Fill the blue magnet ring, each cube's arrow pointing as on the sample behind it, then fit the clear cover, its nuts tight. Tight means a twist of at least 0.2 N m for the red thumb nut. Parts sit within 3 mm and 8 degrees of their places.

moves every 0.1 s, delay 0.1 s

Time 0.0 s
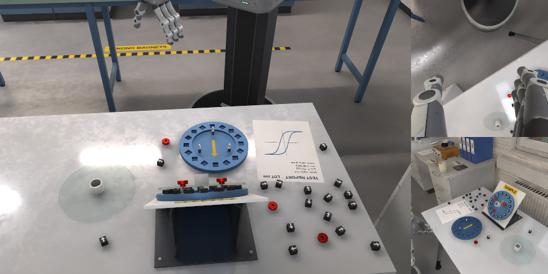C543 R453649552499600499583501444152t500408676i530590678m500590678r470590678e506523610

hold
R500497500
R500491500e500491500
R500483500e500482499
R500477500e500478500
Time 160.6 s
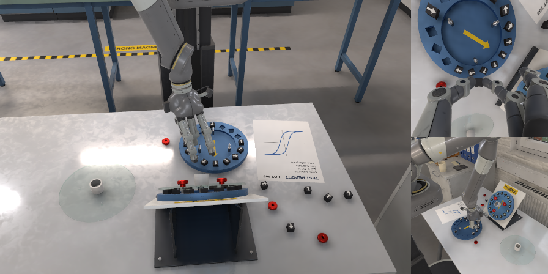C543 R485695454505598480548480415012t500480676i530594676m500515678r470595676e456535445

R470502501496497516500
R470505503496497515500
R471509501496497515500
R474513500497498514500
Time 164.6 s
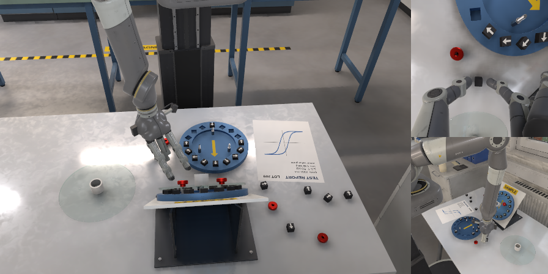C543 R460708451510599501562495421030t500472676i530625657m500526678r470623659e445542448

R495501497511499486500
R495502496511499485500
R496502496511500485500
R496503497511500486500
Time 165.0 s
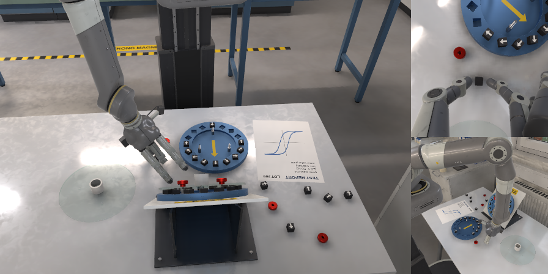C543 R458708450530594518562495422030t500472676i530625657m500526678r470623659e428548456

R496503497511499486500
R496503497511499486500
R496504497511500486500
R496504498510500488500
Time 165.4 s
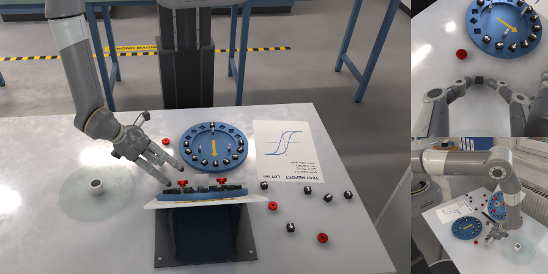C543 R456709448548581533562495422030t500472676i530625657m500526678r470623659e421561460

R498503499506500493500
hold
hold
hold
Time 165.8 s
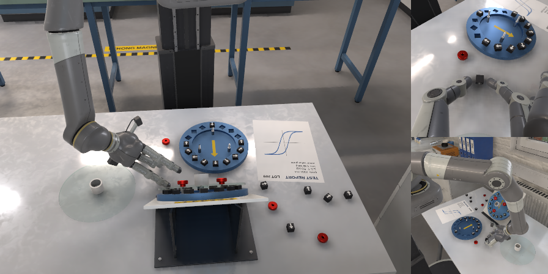C543 R456710448555574539562496421030t500472676i530625657m500526678r470623659e420571461

hold
R501501500t500505500m500495500r500502498
R502500501
Rm500495500
Rt500505500m500495500
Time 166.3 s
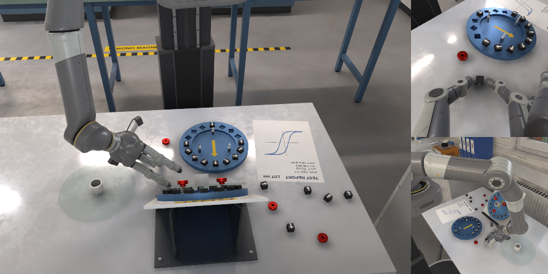C543 R456710448555574539562496421023t500475676i530625657m500522678r470622660e420571461

Rt500504500m500495500
Rt500504500m500495500
Rt500504500m500494500
Rt500502499i500499501m500496498
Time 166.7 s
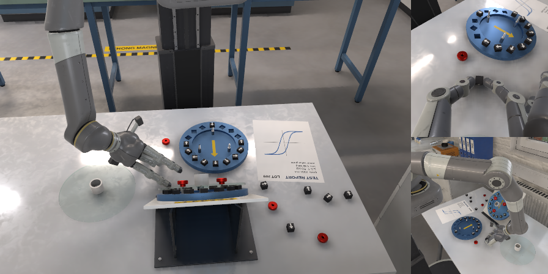C543 R456710448555574539562496421016t500479676i530625657m500518679r470621660e420570461

Rt500506497i500494505m500489495r500500499
Rt500510496i500493506m500483492r500496503
Rt500509497i500492506m500486494r500493506
Rt500505498i500492506m500492497r500493505
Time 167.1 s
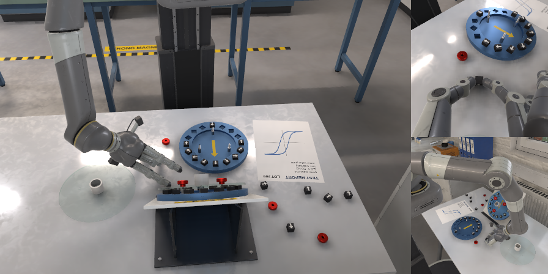C543 R456710448555574539562496421013t500480675i530619661m500516678r470616664e420570461

Rt500504499i500492506m500494498r500495503
Rt500505498i500492505m500492497r500495503
Rt500507498i500492505m500489496r500492505
R501498501499500502500t500508497i500492505m500487495r500492505
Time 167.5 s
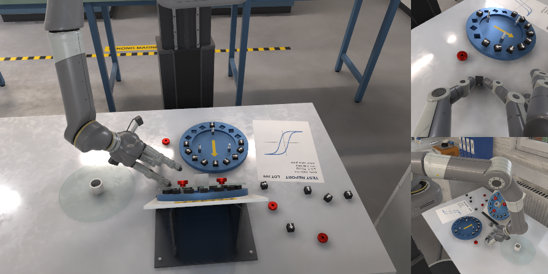C543 R456710448555574539562495421014t500480675i530610668m500516678r470612667e420570461

R501495501498500504500t500509497i500492505m500485494r500492505
R502494501495500507500t500510496i500492505m500483493r500492505
R503494501492501510500i500492504r500493504
R503494502491501512500t500509497m500486494
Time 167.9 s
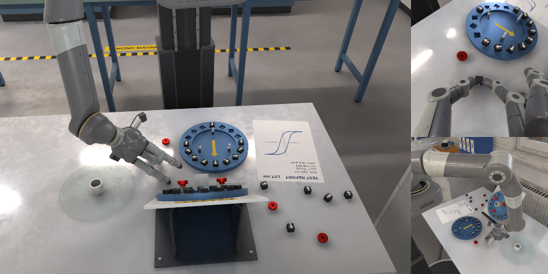C543 R457708448549580534562495422013t500480675i530601674m500516678r470603673e420564461

R503495503490501513500t500510496m500484493
R503496503489501514500i500497501r500498501
R503497503488501514500r500498501
R503498503488501514500
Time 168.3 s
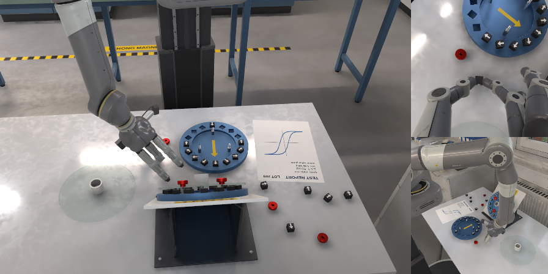C543 R458707449532593519561495421012t500480675i530595676m500516678r470599675e424550459

R504499502489500514500
R504499502489500514500
R504500502489501514500
R504500503489501514500
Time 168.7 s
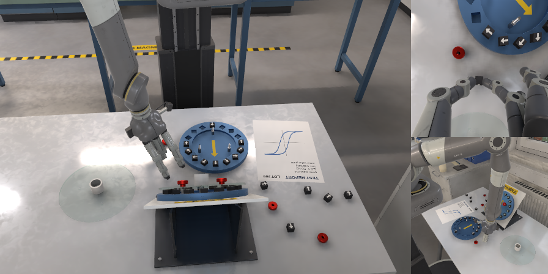C543 R459706451512599502561494421012t500480675i530594676m500516678r470598675e437542452

R504500503488501515500e552503477
R504501503488501515500e552509479
R503502504489501515500e552515480
R503502503490501514500
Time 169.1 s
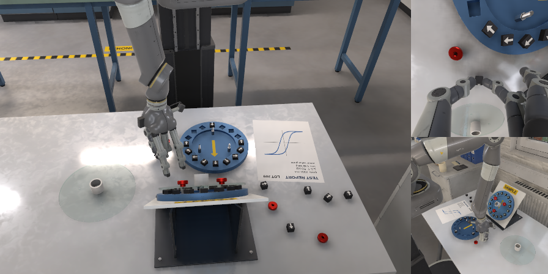C543 R461707452491598485560493421012t500480675i530594676m500516678r470598675e458542442

R503503503490501513500
R503505503491500511500
R502505502493500510500
R501505502496500507500
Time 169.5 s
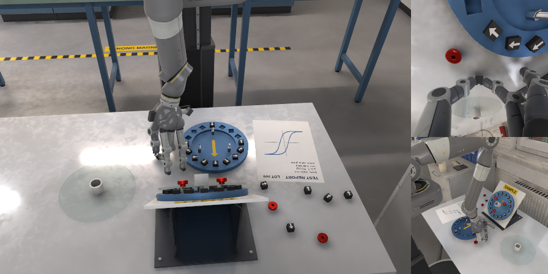C543 R462708453474592472561493421012t500480675i530594676m500516678r470598675e475551437

R502505501497500504500
Rt500508497m500487495r500499500
Rt500504499m500492497
R501500500500500501500t500503499i500501500m500494498r500499500
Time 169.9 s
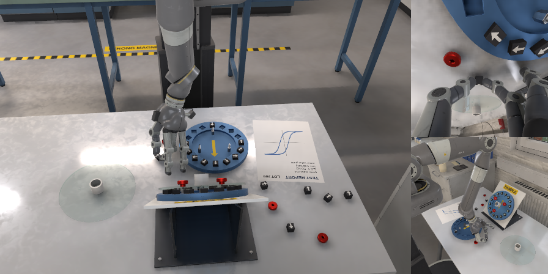C543 R462709453470590468561493421012t500480675i530594676m500516678r470597675e482556436

Ri500502499r500499500
Ri500502499
Rt500503499m500495498r500501500
Rt500501500i500500501m500498500r500501500
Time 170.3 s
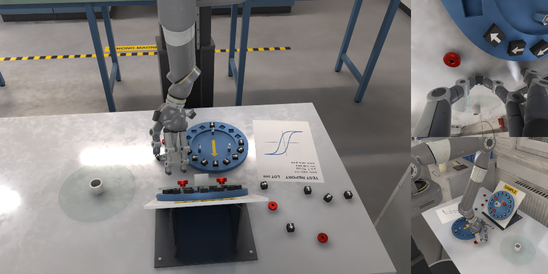C543 R462709453469590468561493421014t500480675i530596676m500516678r470596676e483557436

Rt500499500i500499501m500501500
Rt500498500m500502500
Rt500496500m500503500
Rt500495500m500504500
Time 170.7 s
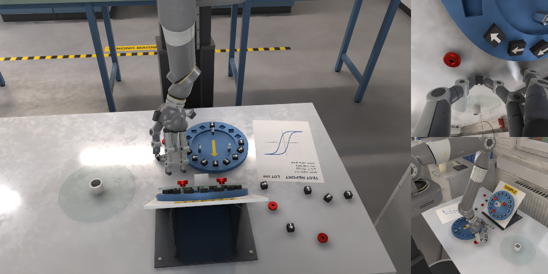C543 R462709453469590468561493421017t500478675i530595676m500519678r470597675e483557436

Rt500495500i500514492m500506500r500513492
Rt500497500i500521487r500517490
Ri500522486r500516490
Ri500516489r500515489
